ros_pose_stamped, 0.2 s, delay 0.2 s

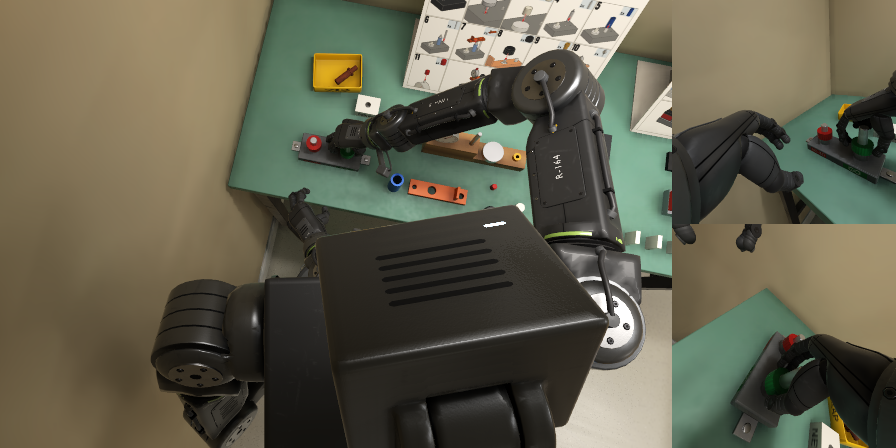R 432 29 51, 1 0 -100, 28 96 0, 38, tips 12 14 105, 20 64 105, 5 64 106, -8 34 51, -18 33 47. L 298 103 118, 55 -18 -82, -60 -76 -23, 39, tips 12 -13 104, 20 -66 105, 5 -65 105, -9 -34 56, -18 -33 50. Base. Camera 119 62 1004, 15 0 -99, -2 -100 0
right_pose: {position: {x: 0.4320, y: 0.0294, z: 0.0510}, orientation: {x: 0.141, y: 0.990, z: 0.002, w: 0.005}}
right_gripper: {position: 0.0375}
right_thumb: {thumb_x: 0.0124, thumb_y: 0.0137, thumb_z: 0.1048}
right_index: {index_x: 0.0202, index_y: 0.0637, index_z: 0.1052}
right_middle: {middle_x: 0.0049, middle_y: 0.0639, middle_z: 0.1055}
right_ring: {ring_x: -0.0081, ring_y: 0.0342, ring_z: 0.0507}
right_little: {little_x: -0.0181, little_y: 0.0333, little_z: 0.0465}
left_pose: {position: {x: 0.2978, y: 0.1028, z: 0.1178}, orientation: {x: -0.890, y: 0.343, z: -0.301, w: 0.015}}
left_gripper: {position: 0.0394}
left_thumb: {thumb_x: 0.0124, thumb_y: -0.0134, thumb_z: 0.1044}
left_index: {index_x: 0.0196, index_y: -0.0656, index_z: 0.1051}
left_middle: {middle_x: 0.0055, middle_y: -0.0652, middle_z: 0.1048}
left_ring: {ring_x: -0.0087, ring_y: -0.0340, ring_z: 0.0556}
left_little: {little_x: -0.0181, little_y: -0.0329, little_z: 0.0501}
base: {forward: 0.0000, left: 0.0000, turn_left: 0.000}

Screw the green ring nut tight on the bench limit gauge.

right_pose: {position: {x: 0.4327, y: 0.0268, z: 0.0536}, orientation: {x: -0.345, y: 0.939, z: 0.001, w: 0.001}}
right_gripper: {position: 0.0372}
right_thumb: {thumb_x: 0.0123, thumb_y: 0.0142, thumb_z: 0.1048}
right_index: {index_x: 0.0202, index_y: 0.0635, index_z: 0.1051}
right_middle: {middle_x: 0.0049, middle_y: 0.0630, middle_z: 0.1056}
right_ring: {ring_x: -0.0082, ring_y: 0.0342, ring_z: 0.0548}
right_little: {little_x: -0.0180, little_y: 0.0335, little_z: 0.0478}
left_pose: {position: {x: 0.2977, y: 0.1030, z: 0.1179}, orientation: {x: -0.890, y: 0.343, z: -0.302, w: 0.015}}
left_gripper: {position: 0.0396}
left_thumb: {thumb_x: 0.0126, thumb_y: -0.0127, thumb_z: 0.1043}
left_little: {little_x: -0.0174, little_y: -0.0330, little_z: 0.0495}
base: {forward: -0.0001, left: -0.0001, turn_left: 0.000}
